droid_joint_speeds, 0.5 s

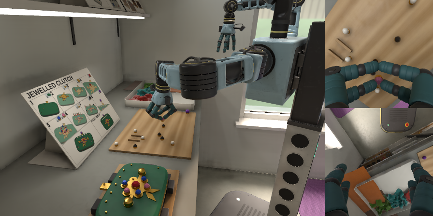R joints -1 140 24 115 -37 84 123, 365 -248 327, 0 0 -100, 0 100 0, 112, tips 19 -66 131, 19 66 131, -19 66 131, -19 -66 131. L joints 95 88 -102 129 -98 76 -68, 385 321 85, 14 -5 -99, -34 -94 0, 0, tips 19 6 108, 19 -7 108, -19 -11 109, -19 10 110. Torso joints 632. Base. Camera -167 1001 476, 58 -73 -36, -78 -62 0

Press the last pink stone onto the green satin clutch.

[0.00, 0.01, 0.01, -0.02, 0.01, 0.02, -0.01, 0.00, 0.000, 0.000, 0.000, 0.000, 0.000, 0.000, 0.000, 0.000, 0.000, 0.000, 0.000, 0.000, 0.12, 0.55, 0.02, -0.06, 0.12, 0.14, -0.74, 1.00, 0.000, 0.000, 0.000, 0.000, 0.000, 0.000, 0.000, 0.000, 0.000, 0.000, 0.000, 0.000, -0.006, 0.000, 0.000, 0.000]
